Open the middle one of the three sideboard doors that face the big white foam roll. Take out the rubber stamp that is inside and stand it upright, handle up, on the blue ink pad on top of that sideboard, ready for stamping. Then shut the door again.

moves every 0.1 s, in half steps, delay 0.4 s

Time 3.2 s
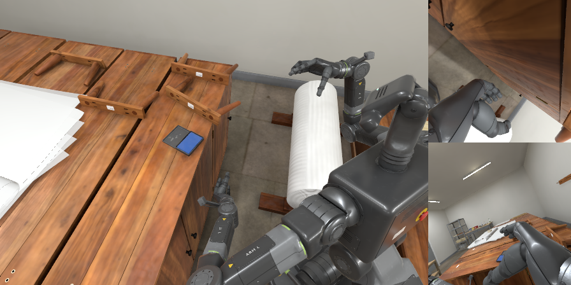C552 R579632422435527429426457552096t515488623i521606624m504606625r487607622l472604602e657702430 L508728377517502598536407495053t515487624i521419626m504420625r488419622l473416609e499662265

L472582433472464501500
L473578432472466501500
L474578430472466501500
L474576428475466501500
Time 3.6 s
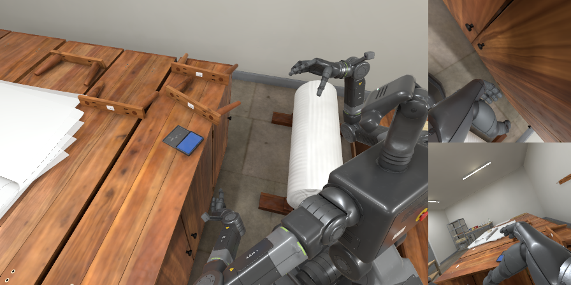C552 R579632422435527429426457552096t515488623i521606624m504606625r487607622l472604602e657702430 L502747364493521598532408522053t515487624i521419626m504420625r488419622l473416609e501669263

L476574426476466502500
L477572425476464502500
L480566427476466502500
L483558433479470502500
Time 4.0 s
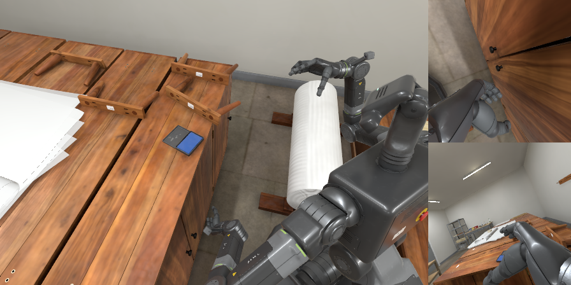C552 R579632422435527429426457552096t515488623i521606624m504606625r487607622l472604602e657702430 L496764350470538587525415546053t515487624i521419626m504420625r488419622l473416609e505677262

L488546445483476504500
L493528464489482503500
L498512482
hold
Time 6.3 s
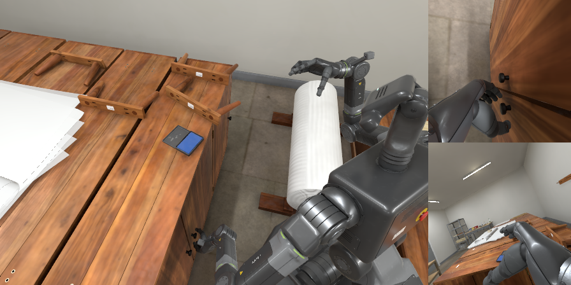C552 R579632422435527429426457552096t515488623i521606624m504606625r487607622l472604602e657702430 L478794337444554562508428569053t515487624i521419626m504420625r488419622l473416609e514699269

hold
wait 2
L501496499
hold
L501498499
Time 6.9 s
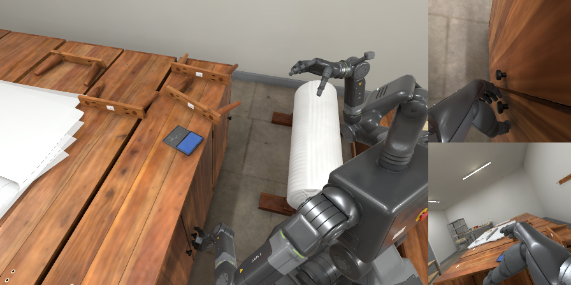C552 R579632422435527429426457552096t515488623i521606624m504606625r487607622l472604602e657702430 L477796339444554562508429570053t515487624i521419626m504420625r488419622l473416609e514702271

L501498499
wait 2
Lt500495500i500505500m500505500r500505500l500506500
hold
Lt500495500i500505500m500505500r500505500l500505500
Lt500496500i500506500m500505500r500505500l500505500
Lt500496500i500506500m500505500r500505500l500506500
Li500506500m500505500r500505500
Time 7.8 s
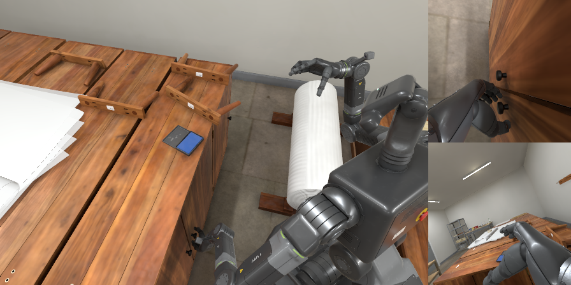C552 R579632422435527429426457552096t515488623i521606624m504606625r487607622l472604602e657702430 L477796338444554562507429570048t515485624i521422626m504422625r488421622l472419609e514702271

Lt500496500i500506500m500505500r500505500l500505500
Lt500496500i500506500m500505500r500505500l500505500
Lt500496500i500506500m500505500r500505500l500505500
Lt500496500i500506500m500505500r500505500l500505500
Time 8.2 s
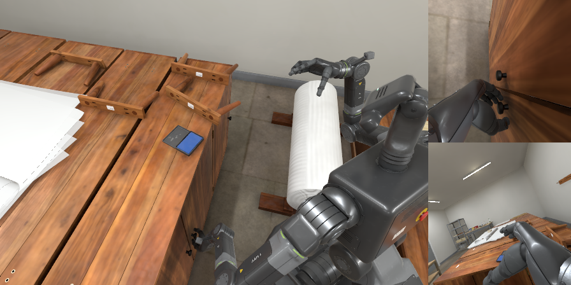C552 R579632422435527429426457552096t515488623i521606624m504606625r487607622l472604602e657702430 L477796338444554562508429570036t515480624i521429626m504428625r488427622l472426609e514702271

Lt500496500i500501500m500501500r500505500l500505500
Lt500496500r500505500l500505500
L501496501500500500500t500496500m500499499r500505500l500505500
Lt500495500r500505500l500505500
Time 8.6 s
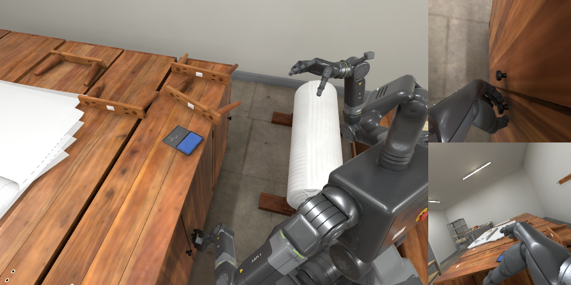C552 R579632422435527429426457552096t515488623i521606624m504606625r487607622l472604602e657702430 L477796338444554562508429570027t515476624i521435626m504433626r488432622l472431609e514702271

Lt500495500r500505500l500505500
Lt500495500r500505500l500505500
L508498497500498500500t501492497i500508498m500503499r500499500l500498500e508506497
L522498496500496500500t501483494i499513496m500506498
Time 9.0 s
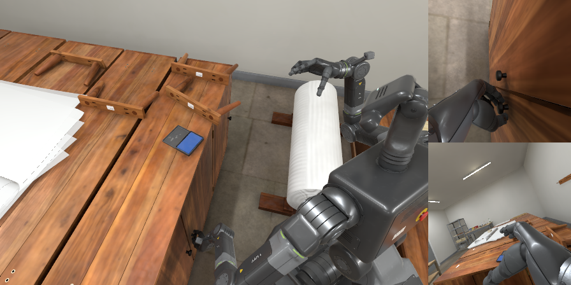C552 R579632422435527429426457552096t515488623i521606624m504606625r487607622l472604602e657702430 L477796338444555562507429570022t515472624i521435626m504433625r488439622l472438609e514702271

L545498492500492500500t502476490i499516494m500508497
L568498491500486500500t502474489i499515494m500509497
L589496492500482500500t501476489i499514495m501510496
L605496496500478500500t500484494i500509497m501508498
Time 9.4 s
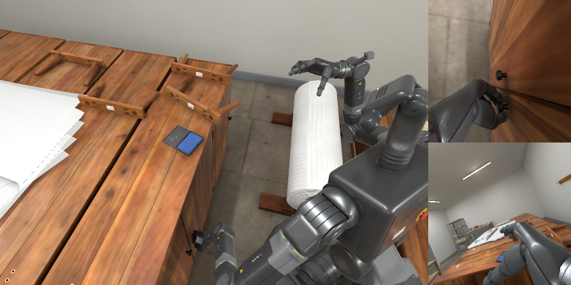C552 R579632423435527429426457552096t515488623i521606624m504606625r487607622l472604602e657702430 L477796338443555562507429570019t515469625i521436626m504432625r488444622l472443609e515702271

L615496502500476500500
L621498510501476501500t497484494i500510497m501509497
L620498518500476503500t496481491i499512496e579560518
L621496525500474503500t496477490i499514495m501510496
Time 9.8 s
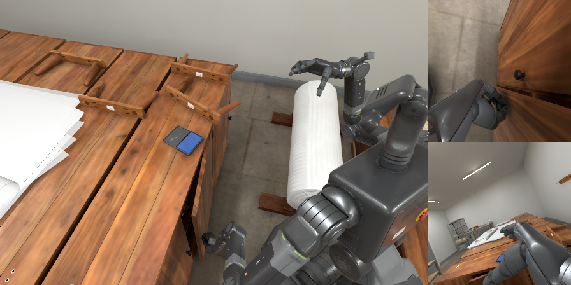C552 R579632422435527429426457552096t515488623i521606624m504606625r487607622l472604602e657702429 L488796337439555557501429570010t517463622i521441624m503434625r488441622l472439609e519705269

L619496533501474501500t496476488i499514494m501511495
L615498540501476501500t496474488i500516494m501513495r500502500l500501500
L612498546501476501500i500517494l501502500
L608498553501476501500
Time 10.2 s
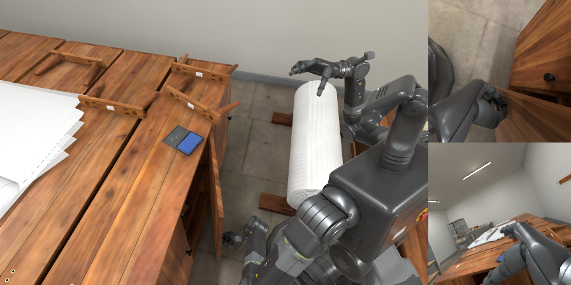C552 R579632422435527429426457552096t515488623i521606624m504606625r487607622l472604602e657702429 L514796338429555543487429569010t519463623i521441624m504434625r488441622l472439609e532715271

L597496554501478501500t494476488m500513495
L583498552500482500500
L561498543499486501500
L541498532500492503500t492475488i498516494m501513494
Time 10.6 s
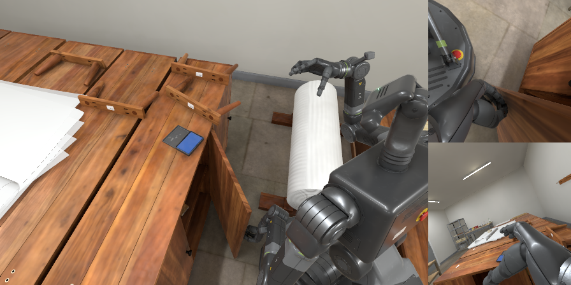C552 R580632423435527429426457552096t515488623i521606624m504606625r487607622l472604602e657702429 L537796345422555530475429566008t520461623i522441625m504435625r488442622l472440609e549726280

L524498522501496501500
L508498512501500501500
hold
R500498497
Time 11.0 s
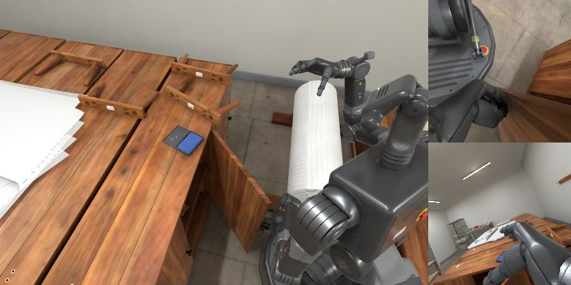C552 R580632423435527429426457552096t515488623i521606624m504606625r487607622l472604602e657702429 L553796354419555519466429562008t520461623i522441625m504435625r488443622l473441609e563732292

Lt492476488i500517493m501514494
L500498500500500500500
hold
Lt491476488
hold
Lt492479490i500514495m501512495
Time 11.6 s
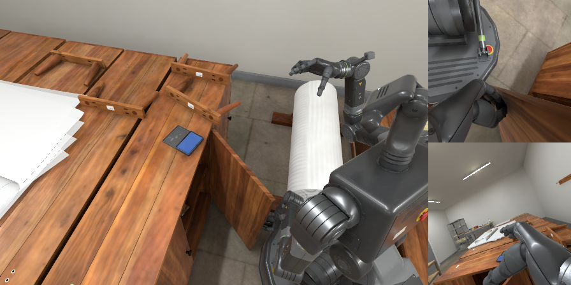C552 R580632423435527429426457552096t515488623i521606624m504606625r487607622l472604602e657702429 L555796355419555517465429561008t519461623i520441625m504435625r488443622l473441609e566733296

Lt496491496i500506498m501505498
Lt501500500i500499500m500499500
Lt500501500m500499500r500499500l500499500
Lt500501500i500498500m500499500r500497500l500497500
Lt499502500i500498500m500498500r500496500l500496500
Lt498505500i500496500m500496500r500494500l500494500
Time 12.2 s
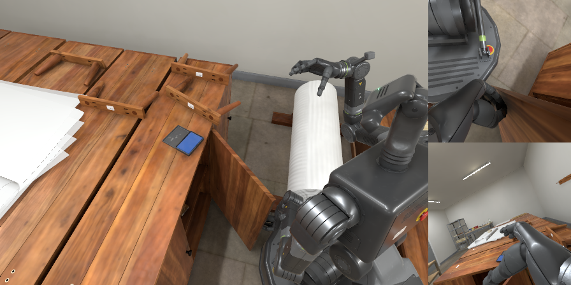C552 R580632423435527429426457552096t515488623i521606624m504606625r487607622l472604602e657702429 L556796355419556517464429561008t519462623i520442625m504435625r488443622l473441609e566733296

Lt497514500i501489500m500490499r500488500l500487500
Lt497519501i501481500m500486499r500484500l499485500
Lt497520501i501477500m500485500l500486500
Li501486500m500492500r500488500l501491500
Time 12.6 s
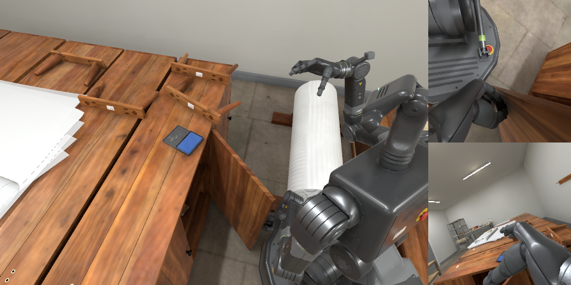C552 R580632423435527429426457552096t515488623i521606624m504606625r487607622l472604602e657702429 L555795356419555517465429561014t520464623i520438625m504432626r488439622l473438609e566733296

Li500496500m500499500l501494500
Li500502500r500495500l500495500
Li500503500
L501498499
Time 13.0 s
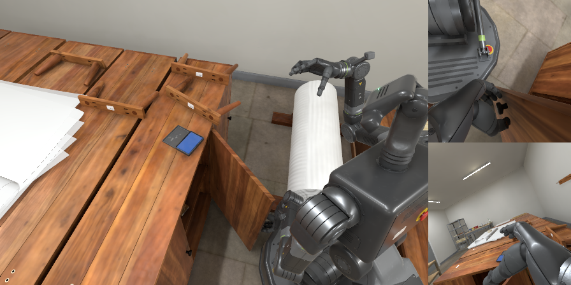C552 R580632423435527429426457552096t515488623i521606624m504606625r487607622l472604602e657702429 L555795356419555517465429561053t516484624i521417625m504416625r488423622l472421609e566733296

L516492504501502501500
L537486510
L550480511503500497500
L553478505504498490500
L543480485509498476500
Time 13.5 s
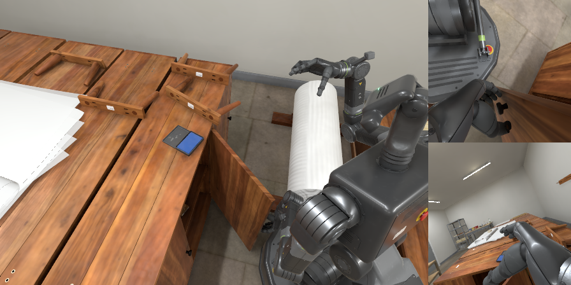C552 R580632423435527429426457552096t515488623i521606624m504606625r487607622l472604602e657702429 L555796355419555517465429561056t515489624i521417625m504417625r488417622l473415609e566733296

L532482465511498461500
L520484443514496453500
L514486429518496451500
L503490414522490455500
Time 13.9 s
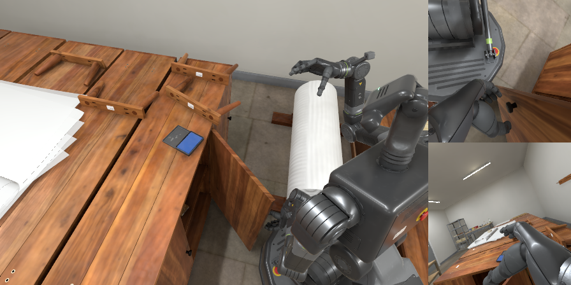C552 R580632423435527429426457552096t515488623i521606624m504606625r487607622l472604602e657702429 L564792357420557518463429560056t515489624i521418625m504417625r488417622l473415609e570733297

L491492400525484461500e459432362
L473494396529476472500e457412360
L455494401530470485500e458398372
L436492422531464496500e464400397
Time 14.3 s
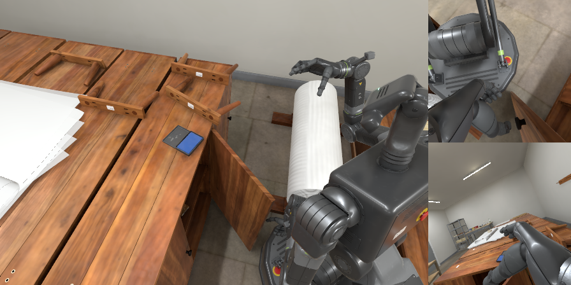C552 R580632423435527429426457552096t515488623i521606624m504606625r487607622l472604602e657702429 L570790348440576523442438553056t515489624i521418625m504417625r488417622l473415609e567729280

L423492445529460504500e480416424
L413488474529458510500e496440451
L406484496527458512500e506460467
L400480514527458512500
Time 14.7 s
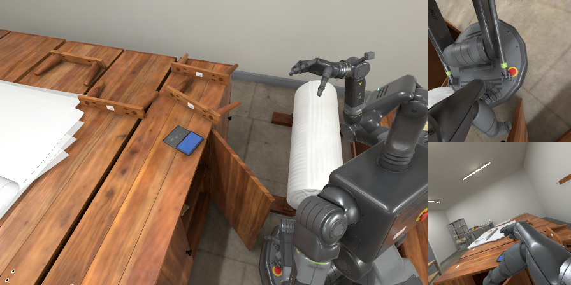C552 R580632422435527429426457552096t515488623i521606624m504606625r487607622l472604602e657702430 L566789328452583530423444531056t515489624i521418625m504417625r488417622l473415609e558713253

L399478530527460512500
L401478540527462509500
L403476549527464506500
L403474555527466503500e494530524
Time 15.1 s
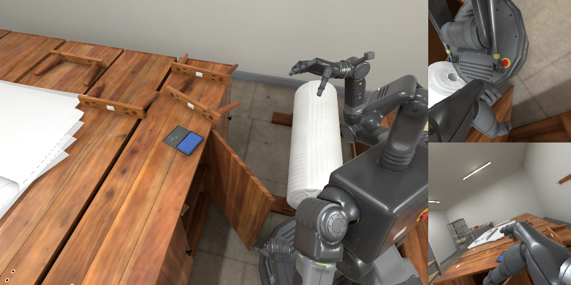C552 R580632422435527429426457552096t515488623i521606624m504606625r487607622l472604602e657702429 L549787321440574530422438496056t515489624i521418625m504417625r488417622l473415609e556699241

L408472559526468502500e493536531
L408472562525470499500e487540537
L409472566525470499500e482542543
L411474568527470497500e481542548
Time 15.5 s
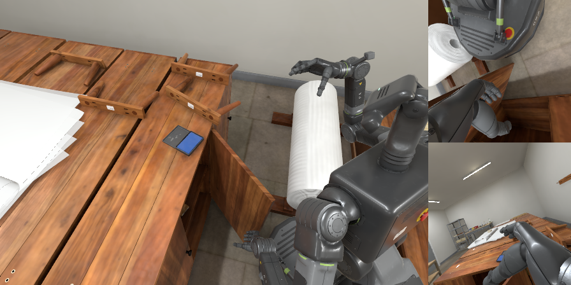C552 R580632422435527429426457552096t515488623i521606624m504606625r487607622l472604602e657702429 L528782328429565526430438464056t515489624i521418625m504417625r488417622l473415609e556700242

L412472569527472497500e480542552
L414474567527472497500
L412474569528472496500
L415476569529472494500
